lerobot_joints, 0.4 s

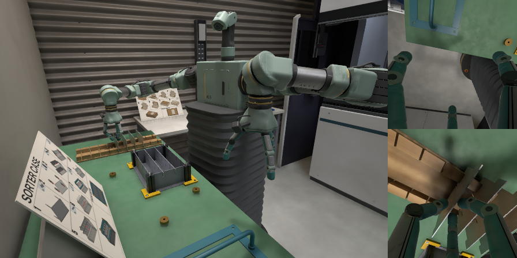R joints 59 64 -60 100 -141 115 6, 461 -408 74, 0 0 -100, -98 20 0, 21, tips 0 -17 146, 16 9 147, -16 10 146. L joints 97 80 -85 124 -125 123 -57, 350 400 202, 0 0 -100, 50 -86 0, 142, tips 0 82 147, 71 -41 147, -71 -41 147. Torso joints 404. Base. Camera 816 700 472, -60 -73 -32, -77 64 -3
{"right_j1.pos": 59.3, "right_j2.pos": 63.7, "right_j3.pos": -59.8, "right_j4.pos": 100.1, "right_j5.pos": -140.7, "right_j6.pos": 115.1, "right_j7.pos": 5.6, "right_grip.pos": 14, "right_thumb_x.pos": 0.0, "right_thumb_y.pos": -16.9, "right_thumb_z.pos": 146.5, "right_index_x.pos": 16.2, "right_index_y.pos": 9.5, "right_index_z.pos": 146.6, "right_middle_x.pos": -16.4, "right_middle_y.pos": 9.9, "right_middle_z.pos": 146.4, "left_j1.pos": 96.6, "left_j2.pos": 80.2, "left_j3.pos": -84.8, "left_j4.pos": 124.3, "left_j5.pos": -124.9, "left_j6.pos": 122.6, "left_j7.pos": -57.4, "left_grip.pos": 100, "left_thumb_x.pos": 0.0, "left_thumb_y.pos": 82.0, "left_thumb_z.pos": 146.6, "left_index_x.pos": 71.1, "left_index_y.pos": -41.0, "left_index_z.pos": 146.5, "left_middle_x.pos": -71.1, "left_middle_y.pos": -41.0, "left_middle_z.pos": 146.5, "t1.pos": 404.4, "forward.pos": 0.0, "left.pos": 0.0, "turn_left.pos": 0.0}

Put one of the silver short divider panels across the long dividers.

{"right_j1.pos": 59.3, "right_j2.pos": 63.7, "right_j3.pos": -59.8, "right_j4.pos": 100.1, "right_j5.pos": -140.7, "right_j6.pos": 115.2, "right_j7.pos": 5.6, "right_grip.pos": 5, "right_thumb_x.pos": 0.0, "right_thumb_y.pos": -8.7, "right_thumb_z.pos": 146.5, "right_index_x.pos": 9.5, "right_index_y.pos": 5.5, "right_index_z.pos": 146.7, "right_middle_x.pos": -10.2, "right_middle_y.pos": 6.1, "right_middle_z.pos": 146.5, "left_j1.pos": 96.6, "left_j2.pos": 80.2, "left_j3.pos": -84.8, "left_j4.pos": 124.3, "left_j5.pos": -124.9, "left_j6.pos": 122.6, "left_j7.pos": -57.4, "left_grip.pos": 100, "left_thumb_x.pos": 0.0, "left_thumb_y.pos": 82.0, "left_thumb_z.pos": 146.6, "left_index_x.pos": 71.1, "left_index_y.pos": -41.1, "left_index_z.pos": 146.5, "left_middle_x.pos": -71.1, "left_middle_y.pos": -41.0, "left_middle_z.pos": 146.5, "t1.pos": 404.4, "forward.pos": 0.1, "left.pos": 0.0, "turn_left.pos": 0.0}
